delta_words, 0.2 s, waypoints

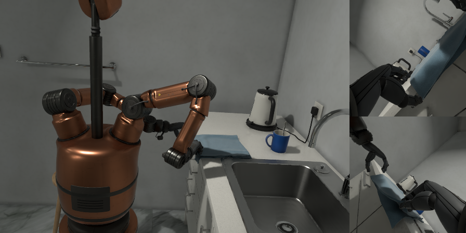R 147 652 1281, 37 71 60, 38 -71 59, 0, tips 11 33 106, 14 44 106, 1 41 107, -11 39 103. L 119 673 1492, 69 72 9, -71 70 -8, 50, tips 13 -8 104, 18 -71 106, 3 -71 105, -10 -71 102. Camera 1590, 3 35 93, 100 -7 0

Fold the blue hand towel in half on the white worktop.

R left 4 down 9 near 3 tipaway 0t504522492i502488495m502493496r500501500 L right 0 open 1t500500500i500500500m500500500r500500500
